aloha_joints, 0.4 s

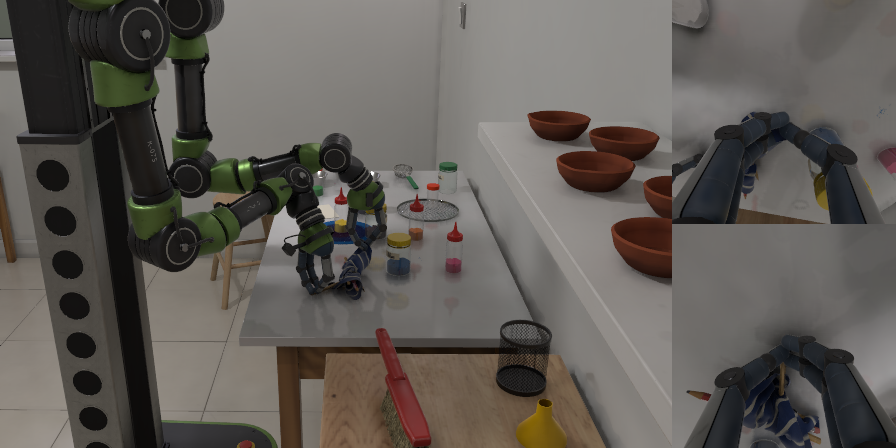R joints -55 1 98 -41 -100 -91, 358 48 17, 0 0 -100, -75 66 0, 0, tips 0 -3 144, 12 6 146, -12 6 147. L joints -2 -10 116 -7 -67 -161, 461 207 57, 0 -9 -100, 97 25 -2, 0, tips 0 4 142, 12 -3 144, -12 -6 145. Torso joints 618. Base. Camera 507 -1347 728, -7 93 -37, 100 7 -1
[-0.036, -0.175, 2.021, -0.123, -1.172, -2.810, 0.00, 0.000, 0.004, 0.142, 0.012, -0.003, 0.144, -0.012, -0.006, 0.145, -0.953, 0.011, 1.713, -0.709, -1.747, -1.590, 0.00, 0.000, -0.003, 0.144, 0.012, 0.006, 0.146, -0.012, 0.006, 0.147, 0.618, 0.000, 0.000, 0.000]

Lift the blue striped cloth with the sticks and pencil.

[-0.022, -0.170, 2.013, -0.115, -1.168, -2.825, 0.00, 0.000, -0.001, 0.140, 0.012, 0.000, 0.143, -0.012, 0.001, 0.142, -0.952, 0.010, 1.703, -0.708, -1.743, -1.586, 0.00, 0.000, 0.001, 0.143, 0.012, 0.003, 0.145, -0.012, 0.001, 0.145, 0.617, 0.000, 0.000, 0.000]
